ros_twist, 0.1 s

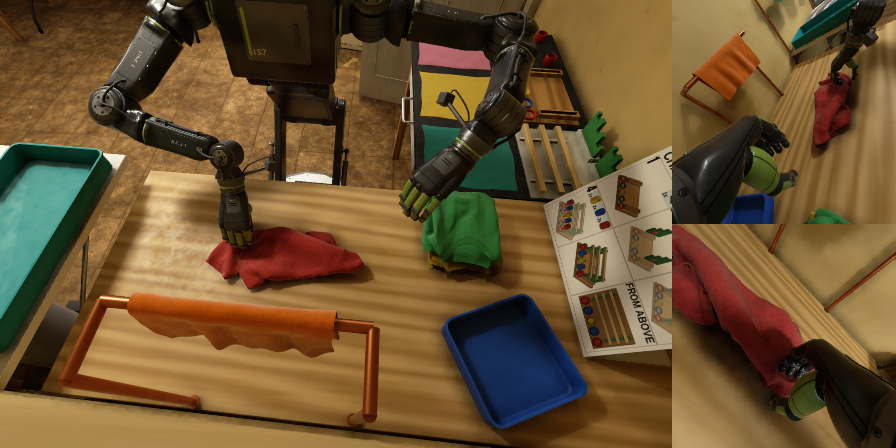R 453 -49 17, 0 1 -100, 98 20 0, 36, tips 15 21 124, 21 72 125, 4 73 125, -13 73 121, -28 75 109. L 452 358 232, 9 -10 -99, -66 74 -14, 35, tips 15 -22 124, 21 -72 125, 4 -72 125, -13 -72 122, -28 -75 109. Base. Camera 872 235 812, -51 -6 -86, -12 99 0

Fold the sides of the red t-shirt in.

right_twist: {linear: {x: 0.001, y: -0.001, z: -0.005}, angular: {x: 0.00, y: 0.00, z: 0.00}}
right_gripper: {position: 0.031}
right_thumb: {thumb_x: 0.000, thumb_y: 0.000, thumb_z: 0.000}
right_index: {index_x: 0.000, index_y: 0.000, index_z: 0.000}
right_middle: {middle_x: 0.000, middle_y: 0.000, middle_z: 0.000}
right_ring: {ring_x: 0.000, ring_y: 0.000, ring_z: 0.000}
right_little: {little_x: 0.000, little_y: 0.000, little_z: 0.000}
left_twist: {linear: {x: 0.000, y: 0.000, z: 0.000}, angular: {x: 0.00, y: 0.00, z: 0.00}}
left_gripper: {position: 0.035}
left_thumb: {thumb_x: 0.000, thumb_y: 0.000, thumb_z: 0.000}
left_index: {index_x: 0.000, index_y: 0.000, index_z: 0.000}
left_middle: {middle_x: 0.000, middle_y: 0.000, middle_z: 0.000}
left_ring: {ring_x: 0.000, ring_y: 0.000, ring_z: 0.000}
left_little: {little_x: 0.000, little_y: 0.000, little_z: 0.000}
cmd_vel: {linear: {x: 0.000, y: 0.000}, angular: {z: 0.00}}
